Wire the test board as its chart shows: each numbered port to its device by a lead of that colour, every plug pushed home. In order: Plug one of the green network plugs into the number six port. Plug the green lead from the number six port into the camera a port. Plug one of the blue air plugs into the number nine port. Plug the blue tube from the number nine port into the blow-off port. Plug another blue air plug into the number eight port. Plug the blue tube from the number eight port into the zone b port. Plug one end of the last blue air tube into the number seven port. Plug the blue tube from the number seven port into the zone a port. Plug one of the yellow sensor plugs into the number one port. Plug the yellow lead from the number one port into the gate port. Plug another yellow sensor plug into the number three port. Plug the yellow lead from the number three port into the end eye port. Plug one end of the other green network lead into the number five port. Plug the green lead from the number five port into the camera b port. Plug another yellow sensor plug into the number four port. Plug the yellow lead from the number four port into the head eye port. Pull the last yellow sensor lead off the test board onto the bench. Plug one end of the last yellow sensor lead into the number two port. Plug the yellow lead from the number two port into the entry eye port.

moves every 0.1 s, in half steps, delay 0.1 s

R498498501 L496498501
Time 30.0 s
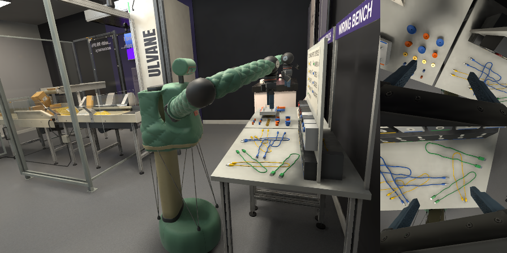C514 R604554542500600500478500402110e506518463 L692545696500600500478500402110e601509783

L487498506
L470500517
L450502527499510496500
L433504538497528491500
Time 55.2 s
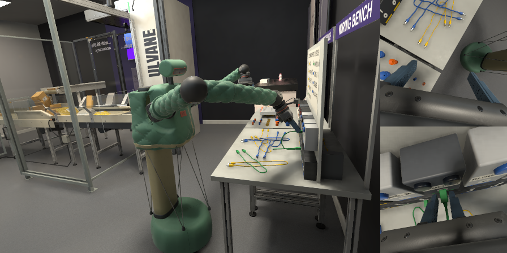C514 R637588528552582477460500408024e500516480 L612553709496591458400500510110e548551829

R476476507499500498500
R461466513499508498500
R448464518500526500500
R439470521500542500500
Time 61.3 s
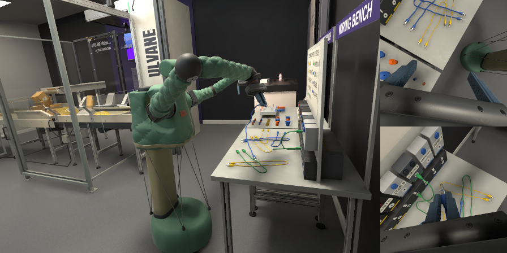C514 R597549545529580447412500452013e488495483 L612553709496591458400500510110e548551828

R498562395499454498500e414576434
R506582409499454498500e425582442
R509596423499454498500e434584450
R512602436499454498500e444582458
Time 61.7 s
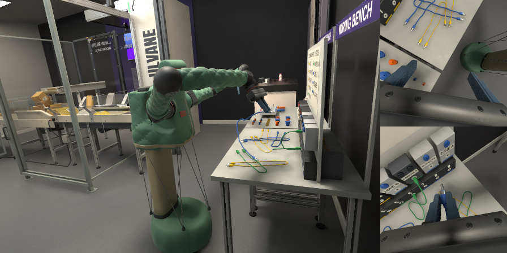C514 R598562524545579459433500426013e470510471 L612553709496591458400500510110e548551828

R513610442501454497500e451580466
R515612445501458497500e464574474
R516612447501472497500e486564483
R519614445e508554491
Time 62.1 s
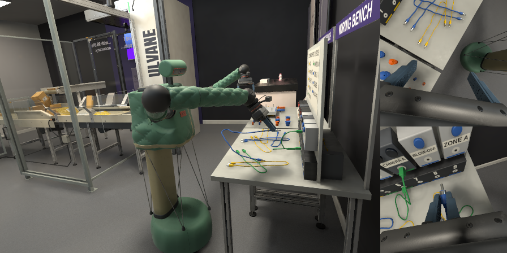C514 R601585512556579474458500409013e461525465 L612553709496591458400500510110e548551828

R523614443500498500500e519548494
R524610442e529546497
R527596443e532540500
R528580445e533534502
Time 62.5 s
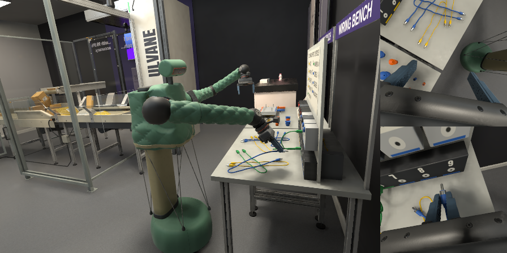C514 R605606502557579476461500408013e463532464 L613553709496591458400500510110e548551828

R524558454e529524502
R519538464
R511516480
hold
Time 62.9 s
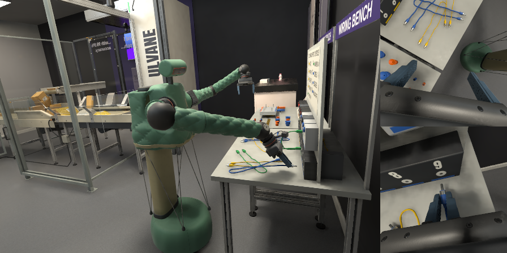C514 R611620492557579476461500408013e466538464 L612553709496591458400500510110e548551829

hold
hold
hold
hold
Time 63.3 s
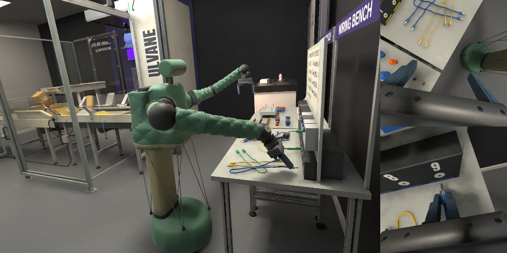C514 R612620491557579475460500408013e467538464 L612553709496591458400500510110e548551829

R509498495
R517498490
R520498491
R516498491
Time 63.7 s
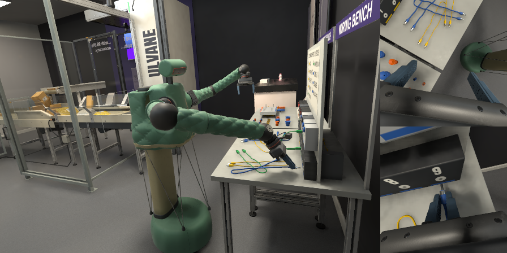C514 R614621490557579476460500408013e469538464 L612553709496591458400500510110e548551829

R512498493
R509498492
R508498493
R508498493
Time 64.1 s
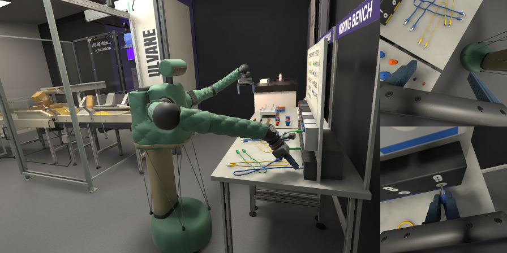C514 R617620489557579476460500408013e471538465 L612553709496591458400500510110e548551829

R509498492
R512498493
R512498493
R514498492500500496500
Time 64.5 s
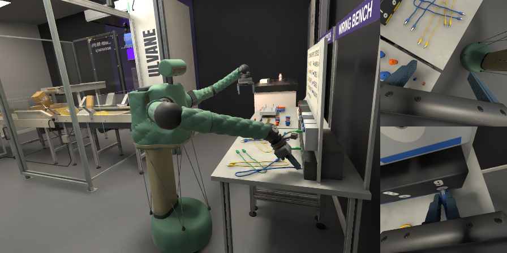C514 R619620488556579476460500408013e473538465 L612553709496591458400500510110e548551828

R516500491499500494500
R517500490
R513500490
R511500491
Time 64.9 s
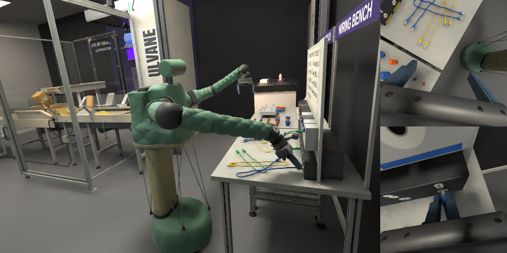C514 R620620488556579476460500408013e474538465 L612553709496591458400500510110e548551828

R506498494498500497500
R499498498499500498500
R497498499
hold
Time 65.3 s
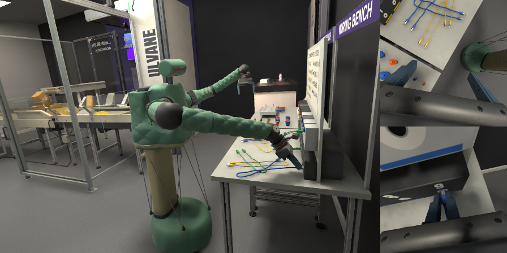C514 R620620488556579476460500408013e474538465 L613553709496591458400500510110e548551828

hold
R499498498499500498511
hold
hold
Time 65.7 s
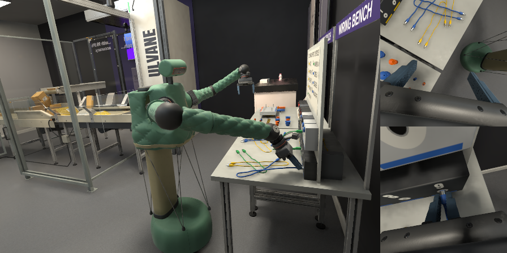C514 R620620488557579475460500408013e474538465 L612553709496591458400500510110e548551829

hold
hold
hold
R490488503e506490503 L498498488500496500460
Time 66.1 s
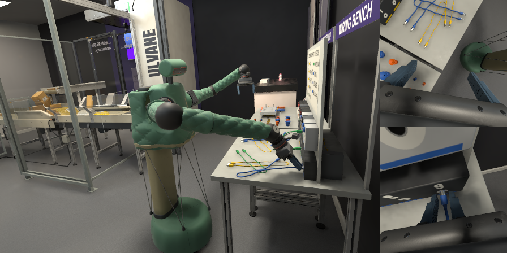C514 R620621487557578475460500408024e474538465 L612553709496591458400500510110e548551829

R477472508501500502500 L499500466500490500460
R456450511505500504500 L499502438499480498460
R433432516510498506500 L499502410497470499500
R414422519514496508500 L497504391497464499460
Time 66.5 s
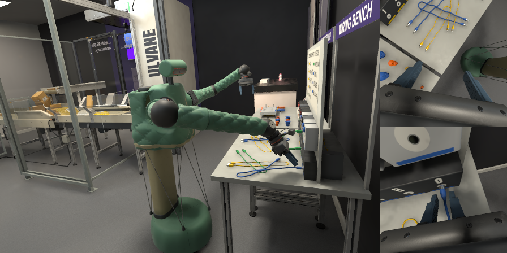C514 R612612490555580478461502408024e465534464 L613554698502590457400500496070e554547825

R402420522518496511500 L497504379497460499460
R393418522519498512500e410484492 L498502372496458498475e589444435
R388418523519498512500e406492494 L499500369495456499500
R386420522520496511500e404498497 L499498369496456498500
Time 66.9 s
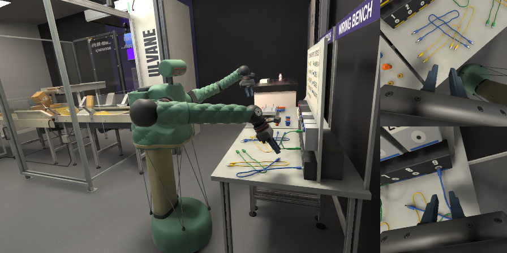C514 R594598494550586488462509408024e450532462 L613555676513590458404500471024e566540817

R385424520520496511500e403504500 L500500371496456498500
R385424517519496512500 L499498374496456498500
R384424518519496512500 L499498374496456498500
R384426518519496512540 L500498375496456498500e590434363
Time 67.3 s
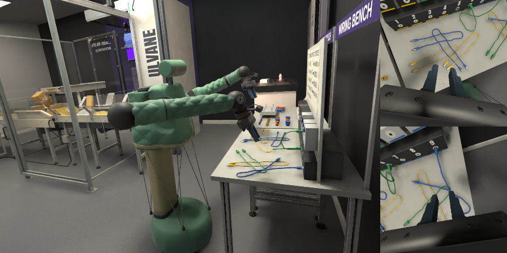C514 R571582498544590500463518409024e428533462 L613556649527589462418500442024e586527797

R379426519519496512540 L501500373496456498500e584430348
R383428517519496512540 L499498378498456497500e573434345
R378426517520498511540 L498502376498456497500e566440333
R383432514519498512540 L499502378498456497500e553446331
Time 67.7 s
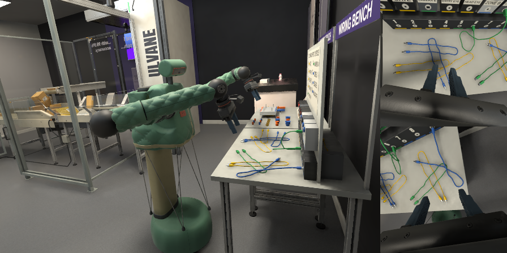C514 R547567501537592513463527411074e408540465 L614556622539588472441500419024e603512768

R391436512517496513527 L499502381498458497500e540454329
R411446510512496509500 L500504383498456497500e531460325
R433460504507498505500 L499508381498456497500e522468321
R457476502 L499508381497456495500e512476320
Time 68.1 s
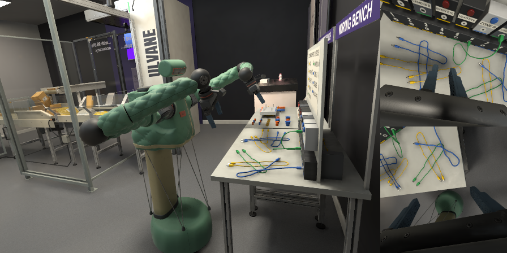C514 R526556502531592523463534414110e394548468 L614558597547587485469500405024e611501733

R480486502 L498512379497456495500e503484321
L498516384500458496500e495494326
L498522384500458496500e486504323
L496530385500456496500e478514326
